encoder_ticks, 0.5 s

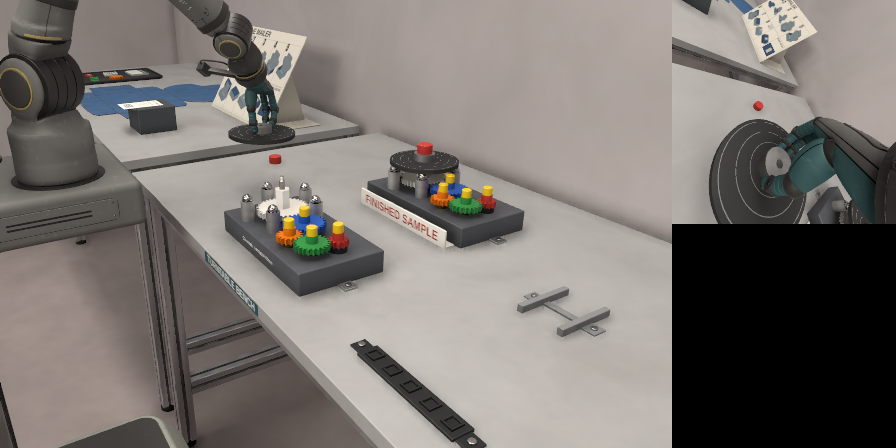R joints 52 14 48 125 39 22 -76, 459 31 150, 0 0 -100, 82 57 0, 34, tips 13 14 104, 18 60 105, 4 60 106. Torso joints 576. Base. Camera -56 -1094 457, 48 78 -40, 85 -53 0
2638,2206,2589,3465,2490,2301,1186,34,13,14,104,18,60,105,4,60,106,576,0,0,2048

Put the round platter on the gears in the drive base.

2640,2203,2590,3466,2492,2303,1185,19,13,31,101,18,52,103,4,50,103,576,-21,0,2049
